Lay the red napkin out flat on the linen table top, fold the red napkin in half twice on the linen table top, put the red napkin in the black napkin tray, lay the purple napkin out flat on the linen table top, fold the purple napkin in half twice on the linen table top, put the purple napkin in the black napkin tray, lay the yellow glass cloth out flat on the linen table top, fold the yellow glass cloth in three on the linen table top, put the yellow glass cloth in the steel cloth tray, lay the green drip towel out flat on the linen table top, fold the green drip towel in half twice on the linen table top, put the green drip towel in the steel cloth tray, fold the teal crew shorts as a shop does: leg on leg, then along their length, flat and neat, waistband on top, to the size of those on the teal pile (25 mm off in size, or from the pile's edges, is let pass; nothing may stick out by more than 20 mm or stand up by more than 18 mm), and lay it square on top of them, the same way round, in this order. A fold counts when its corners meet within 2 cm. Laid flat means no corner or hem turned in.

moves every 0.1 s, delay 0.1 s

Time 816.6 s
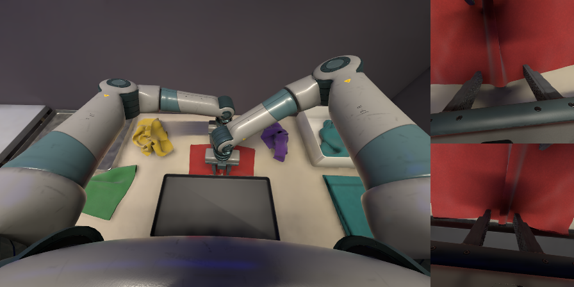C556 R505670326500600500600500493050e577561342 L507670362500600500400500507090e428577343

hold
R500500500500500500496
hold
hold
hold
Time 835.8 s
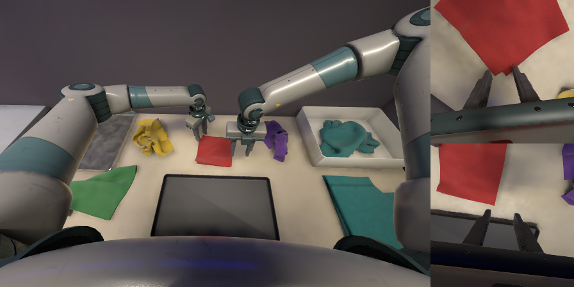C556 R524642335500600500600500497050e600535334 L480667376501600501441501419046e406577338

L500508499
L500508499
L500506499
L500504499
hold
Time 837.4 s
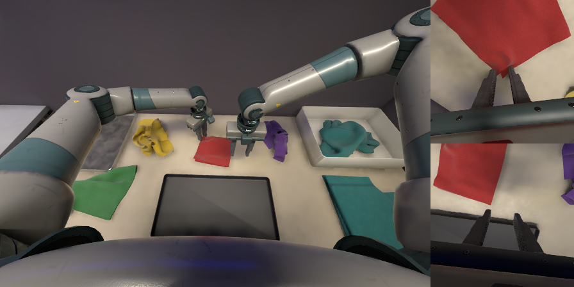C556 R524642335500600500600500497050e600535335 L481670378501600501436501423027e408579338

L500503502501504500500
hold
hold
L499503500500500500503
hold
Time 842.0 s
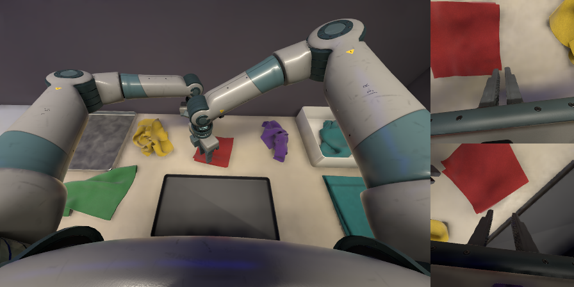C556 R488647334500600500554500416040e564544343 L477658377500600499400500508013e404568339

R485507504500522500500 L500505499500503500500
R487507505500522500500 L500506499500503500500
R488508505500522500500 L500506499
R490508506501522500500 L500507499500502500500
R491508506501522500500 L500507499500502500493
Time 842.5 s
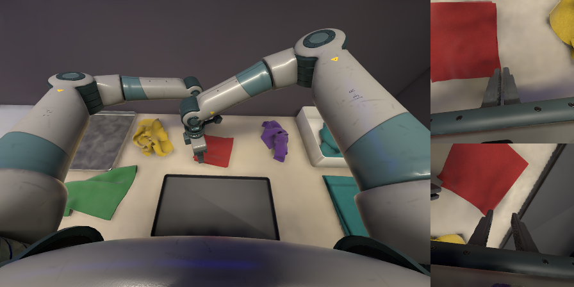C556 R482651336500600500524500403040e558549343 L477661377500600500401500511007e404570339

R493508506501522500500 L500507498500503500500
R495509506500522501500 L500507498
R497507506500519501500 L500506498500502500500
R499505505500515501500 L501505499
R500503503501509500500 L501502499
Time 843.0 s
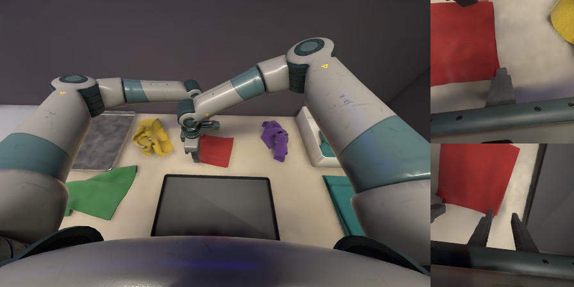C556 R478655339500600500493500400040e556553343 L476664377500600500401500514000e405572338

R501501500
R501500499
hold
R501499499500500500500
hold
R499503502498500501505 L500501499499500500500
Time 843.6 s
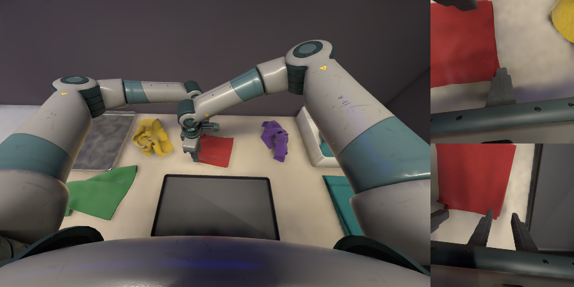C556 R478655340500600500485500401040e556553343 L476665377500600499401500515000e405572338

R496509506494500501500 L500503499496500501500
R493518511489500502500 L500506499491500501500
R491524514485500503500 L500509500486500501500
R492524512485500503500 L501510499486500500500
R494520507490500502500 L501508498490500500500
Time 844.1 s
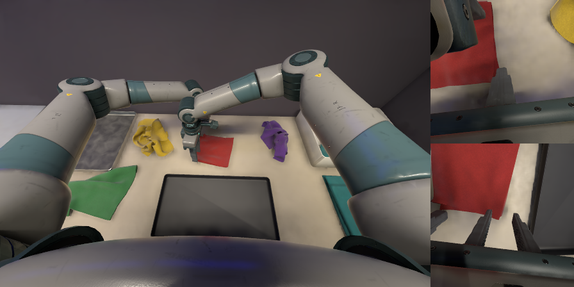C556 R476660343499599490485490402045e555560343 L476667377500600491401501515000e408574339

R497514502495500501504 L501506498
R499511499 L500505498
R501509499501500500497 L500505498
R502507500 L501505499
R501504500
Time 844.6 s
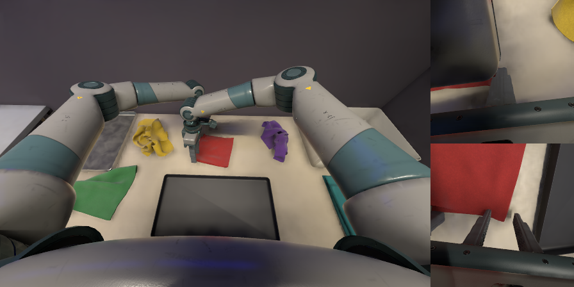C556 R475667345497598481486480403048e553568342 L476670377500598482401502515000e412577339

hold
hold
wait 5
R502499500
hold
hold
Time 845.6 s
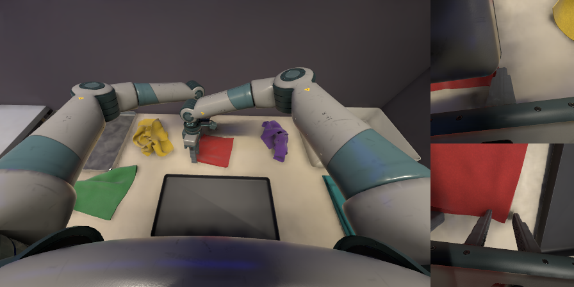C556 R475668345498598482486481403046e553569342 L476670377500598482401502515000e412577340

hold
hold
R501499500500500500495
R501499500500500500490
R501499501
R501500502500500500494
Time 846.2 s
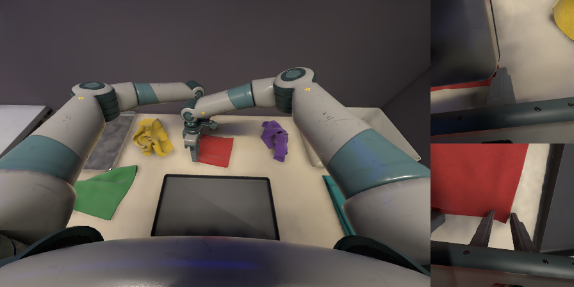C556 R475668345498598481486481403036e553569342 L476670377500598482401502515000e412577340

R501500503
R501500503500500500495
R501500503
R501500503500500500494
R501500503
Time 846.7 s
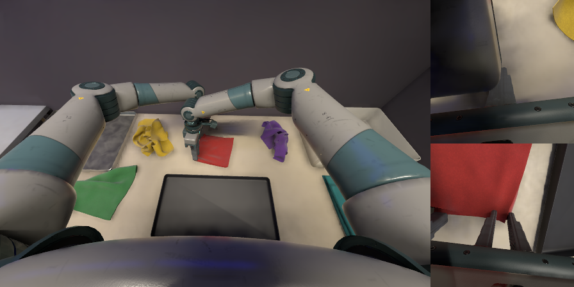C556 R475669347498598481486481403025e553569342 L476670377500598482401502515000e412577340

R502500503500500500495
R502500503
R502500503500500500494
R501500503
R501500504
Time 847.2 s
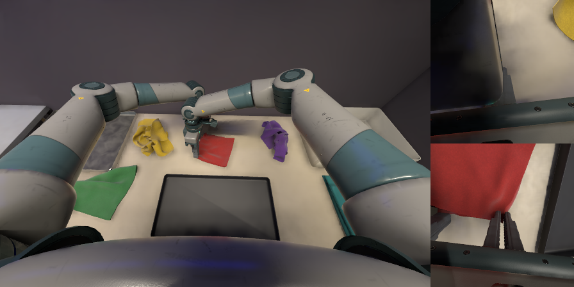C556 R475669348498598481486481403008e553569342 L476670377500598482401502515000e412577340

R501501504
R502502504
R502502504
hold
hold
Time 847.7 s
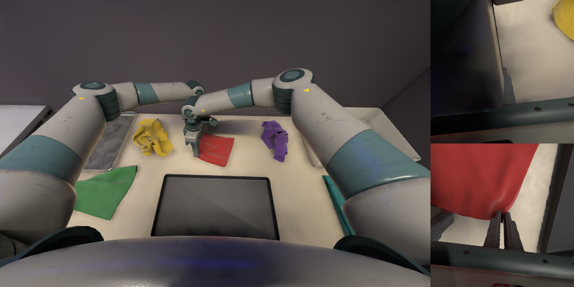C556 R475669350498598482486482403008e553569342 L476670377500598481401503514000e413578340

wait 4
R502500500
R502498500
R502496500
R502493500
R501493499
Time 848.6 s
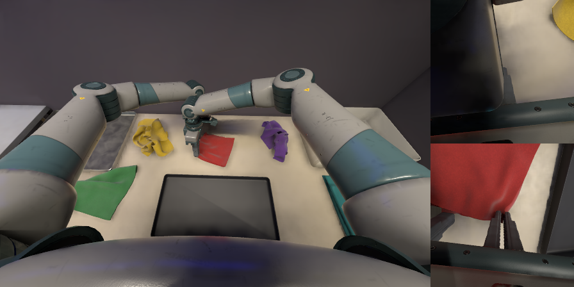C556 R476669350498598482486482403007e553569342 L476670377500598481401502514000e413578340

R500494497499501501495
R499496495
R498498493
R498499492
R498499492
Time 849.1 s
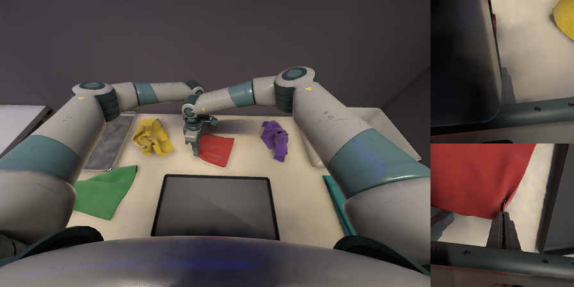C556 R475667349497598481485481403003e554568342 L476670377500598482401502514000e412577339

R499499493
R499499494
R500499496
hold
hold
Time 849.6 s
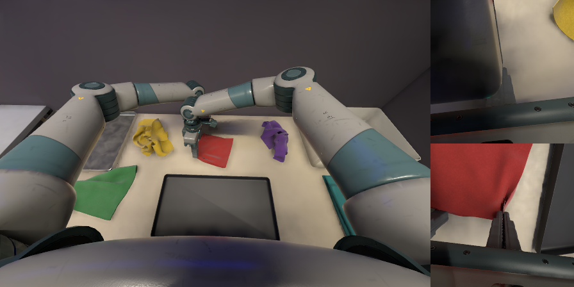C556 R475667346497598481485481403003e553568342 L476670377500598483401502515000e412577339

hold
R503492499502502499500
R506485499504505499500
R510474500507509498500e510472504
R514466500508512498500
R517461501510515497500
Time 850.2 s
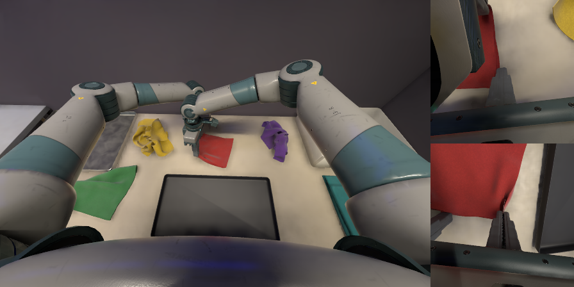C556 R476662346497599486479486403003e555564343 L476670377500598482401502515000e412577339

R519461501511517496500
R519467501509519496500
R518473501506521497500
R518478500503523499500
R518480500501524500500
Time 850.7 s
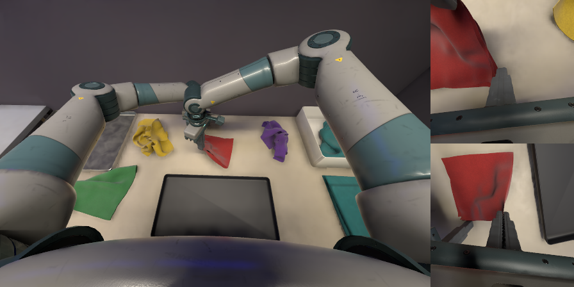C556 R484648348500600500454500411003e561549344 L476670377500598482401503515000e412577340

R519483500500524500500 L500501499
R518485501499524500500
R518487502499524499500
R518488502500524499500e515489498
R518489502500524499500
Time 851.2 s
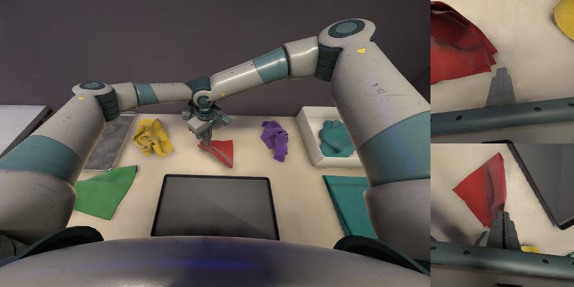C556 R491642348500600500427500432003e569543343 L476671377500598482401502515000e412578340

R519490502500524500500
R519491501500524500500
R519492501500524500500
R518493501500524500500
R518494500500524500500
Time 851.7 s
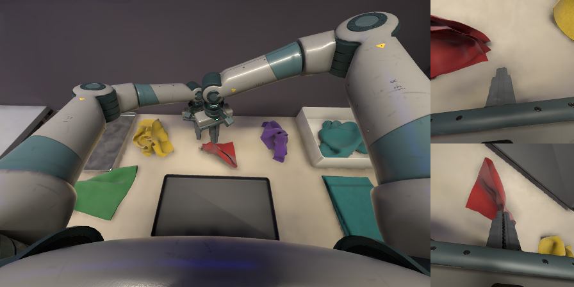C556 R498639349500600500408500461003e576540342 L476671377500598482401502515000e412578339

R518494500500524500500
R518495500500524500500e514494496
R518495500500524500500
R517495500500524500500
R517495500500524500500
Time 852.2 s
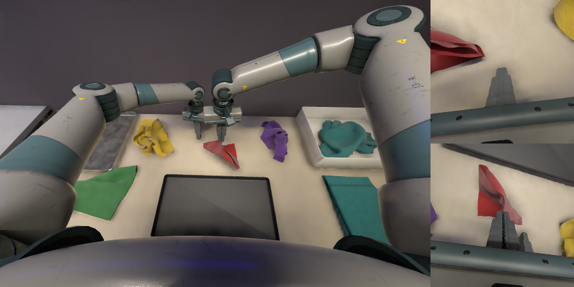C556 R505637350500600500400500495003e583538340 L476671377500598482401502515000e412578339

R517496500500524499500
R518496499500524499500
R518496499500524500500
R518497499500524500500
R518497500500524500500
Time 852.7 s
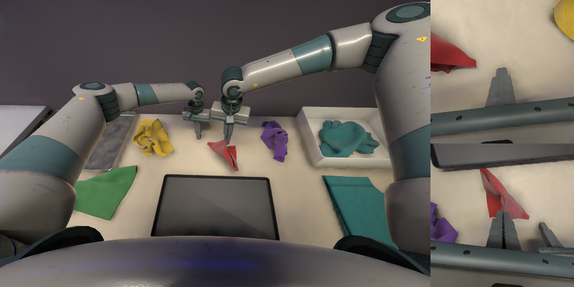C556 R513635350500600500404500529003e590536338 L476671377500598482401502515000e412578339

R518498499500524500500
R518498499500524500500e514497494
R517499499500524500500
R517499499500524500500
R517500498500524500500
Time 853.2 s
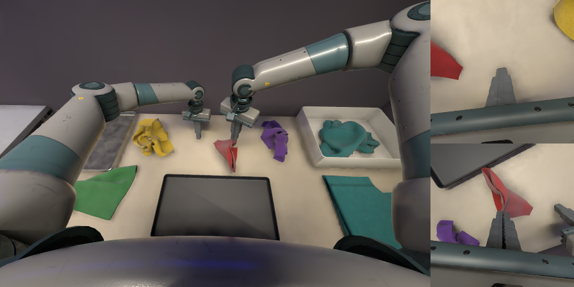C556 R520634350500600500422500563003e598534335 L476670377500598482401502515000e412577340

R517501497500524500500
R517501497500524500500
R517502497500524500500
R517503497500523500500
R517503496500523500500e513501494
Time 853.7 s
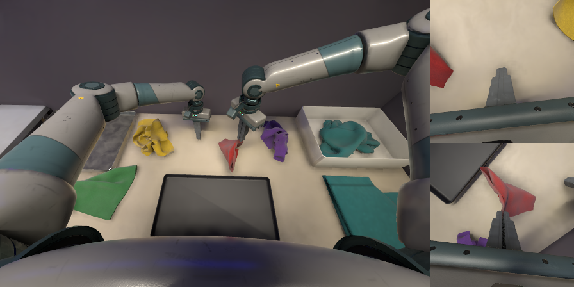C556 R527635349500600500445500584003e603534333 L476670377500598482401502515000e412577340

R517503495500524500500
R516503495500524500500
R516504495500524500500
R516505495500523499500
R515505496500520499500
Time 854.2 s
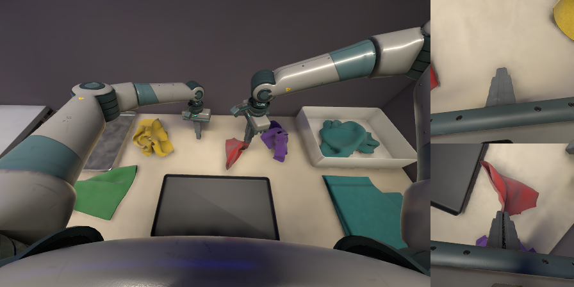C556 R534637348500600500476499597003e609535330 L476671377500598482401502515000e412577340

R511504496499516500500
R507502498500510500500
R503500498
hold
hold
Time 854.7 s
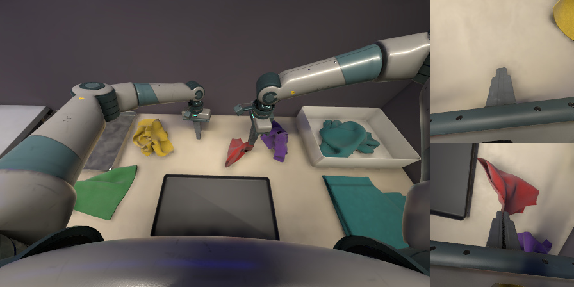C556 R537638347500600500494500600003e613536328 L476671377499598482401502515000e412577340

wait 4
R499500499
hold
hold
R500504496502498500500e500500500 L500496499500500500514
R502509491505496500500e503507499 L500491499
R503515486508493499500e515537495 L499485499
R504519483511491499500e524568490 L500480499e498488502
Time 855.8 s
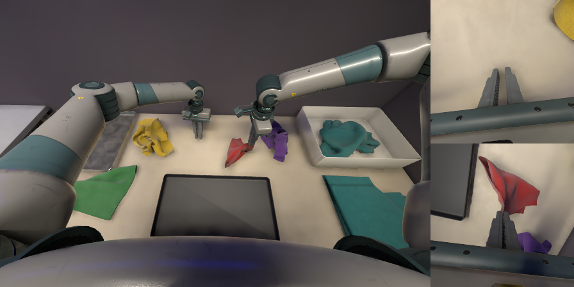C556 R537639346500600502492498600003e613536328 L476670377499598482401502515014e412577339

R505524482513490498500e526584485 L500477499501501500509
R506527483515490498500e521581482 L501474500502503500500
R505530483515490498500e514573481 L504474499504506499512
R503532482514492498500e510567480 L510473498507509498500
R502532483513493498500e506560480 L517472497509512498510
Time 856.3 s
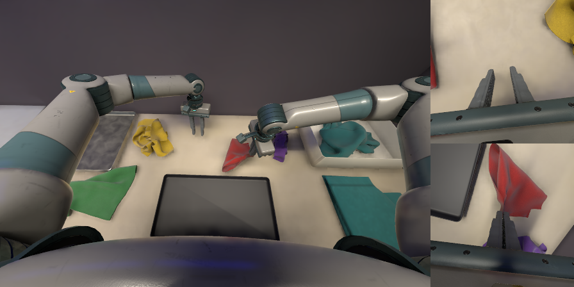C556 R539650339501598519478481596003e621565322 L476661377499599485402502517035e409571340

R502532484512495498500 L524473496510513498500
R501528486511495498500e502544482 L527476495509513499505
R501523488508496499500 L525482495508510499500
R500515492506497499500e501526487 L518487497505507499500
R500508495
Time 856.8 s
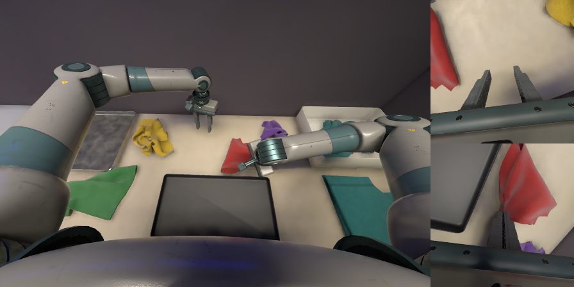C556 R540662334501594535469467589003e623586315 L485651376500600498406500534050e410565342

L503497499
hold
R499500499
hold
R499499499500500500515
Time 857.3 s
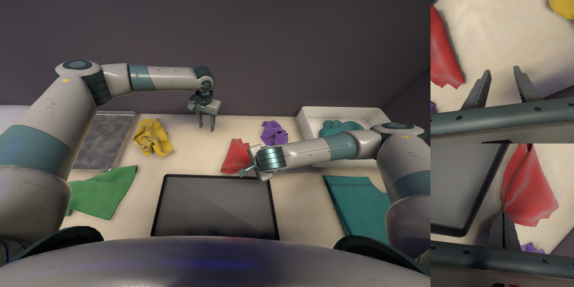C556 R540664333501593538468465588003e623590313 L488650376500600500407501537050e412564342

R500499499500500500512
hold
hold
R499499499500500500515
hold
hold
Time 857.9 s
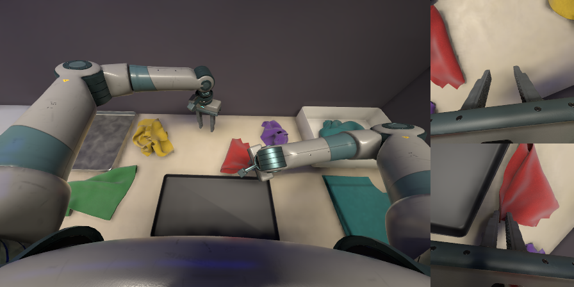C556 R540664333501593538468465588028e623590313 L488650376500600499407501537050e412564342

hold
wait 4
R501489496e502502497 L502497499
R502479492500499500506e505504494 L506496499501500500504
R505468490498495499500e511502490 L510495498501501500500
R508464491496491498500 L514495498
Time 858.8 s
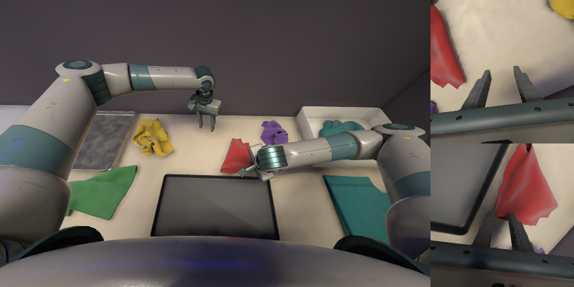C556 R540662332501593537468465588036e624590312 L488649376500600500407501537054e412564342

R512465494494485497500 L515495497500502500500
R514470496492482496500 L514496498
R516474498491479496500 L513497498500502500500
R517477498491479496505 L513498497500502500504
R518479498491478497500 L512498496500502500500
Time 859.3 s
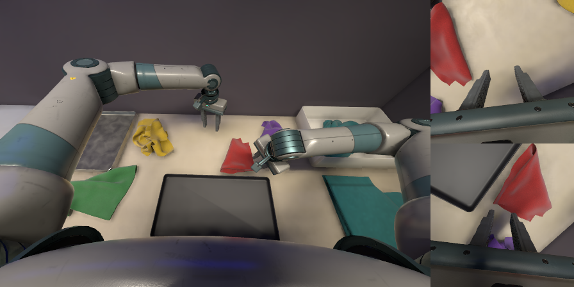C556 R545649329498596529450474582036e631582310 L494648375500600500408500539054e417563344

R519482497491478497504 L511498496500502500500
R520484498491478496500 L511498496500502500500
R521485498491479496500 L512498496500503500500
R522486499491479496500 L512498496
R522487499490479496505 L511498496500502500505
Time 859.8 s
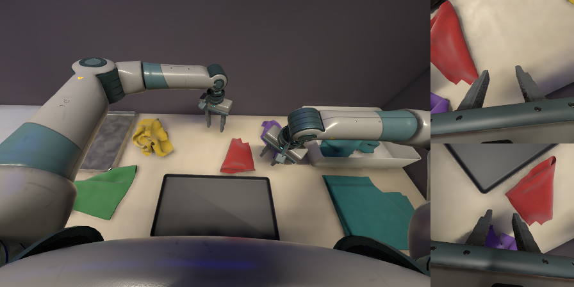C556 R553641329496599516425487565044e639570305 L499647374500600500409500542058e421563344

R521488498490478496500 L512498496500502500500
R521488498491478496500 L512499495500502500500
R520489499494477497500e507484493 L513499495500502499500
R520489500496477497504 L513499495501502499500
R519489500498477498500 L514499496501503500500
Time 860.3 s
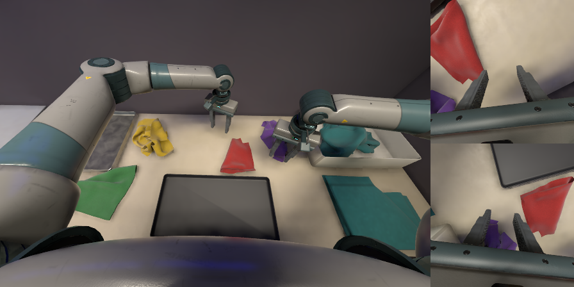C556 R563637329499600502408498539049e644563301 L504647373500600499410500544063e426564345

R518490500499477499500 L515499496500503500505
R518490501500476500500 L515499496500503500500
R519491501500476500503 L515499496e516499501
R519491500500476500500 L515499496500502500500
R519491500500476499500 L515499496500502500500
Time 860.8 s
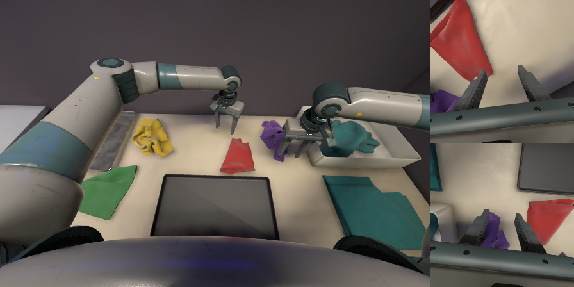C556 R571633330499600500400499506056e648559295 L511647372500600500412500548068e431564345

R518492501500476499500 L516499496500503500500
R518492501500476500503 L516499496500503500504
R518493501500476500500 L517499496
R518494501500477500500 L517498495500502499500
R515495501500480500500 L514498496501502499500
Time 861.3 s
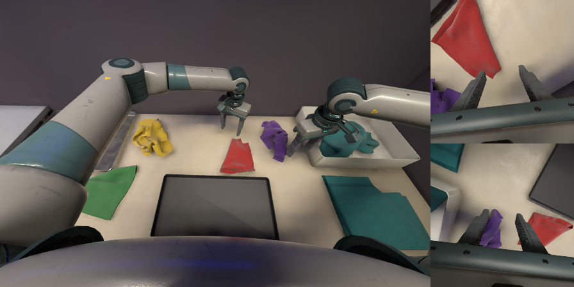C556 R579631330500600500404500472059e652557288 L518648371500600499414500551072e438564346

R511497501500485500500 L510499497
R506498500500490499500 L506499498
R503498499500495499504 L502500499500500500503
L500499499
R499499499501500500497 L499499499500500500495
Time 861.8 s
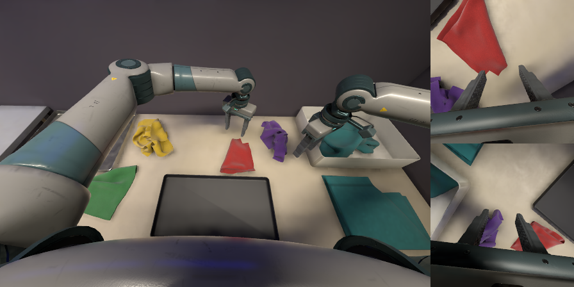C556 R584630331500600500412500453063e654556285 L522647370500600500415500552075e441565346

hold
hold
R499499499500500500500
hold
hold
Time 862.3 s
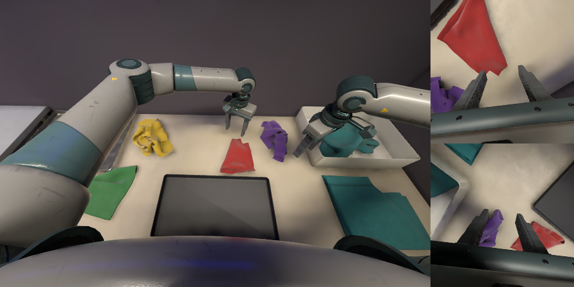C556 R584630331500600500412500452060e654556284 L522647370500600500415500552070e442565346

hold
hold
hold
R498498499 L498499499
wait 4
L503506501500497500497
L507515503500494500490
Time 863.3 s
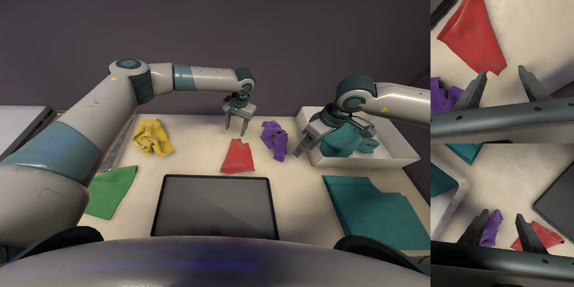C556 R583630331500600500412500452060e654556285 L522647370500600500415500552070e441565346

L512527506500489500500
L516534508500485500493
L516537509500482500500
L514535507501482500500e525522493
L508529504501485500500
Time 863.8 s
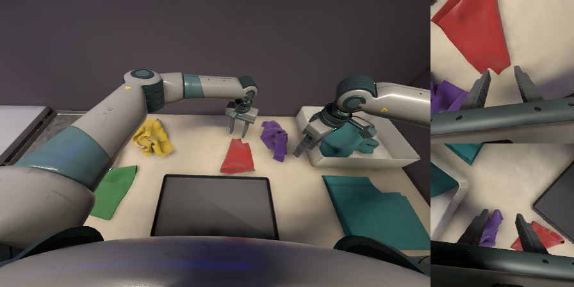C556 R583630331500600500412500452060e654556285 L527658373500600499408500538053e449572344

L503523501501490500500
L501519500
L500517499501498499503
L499514499
L499511499501500500495
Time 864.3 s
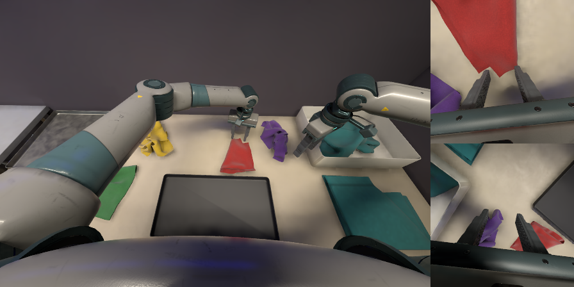C556 R583629331500600500412500452060e654556285 L529668374500600499403500525056e454578342

L499507499500500500500
hold
hold
hold
hold
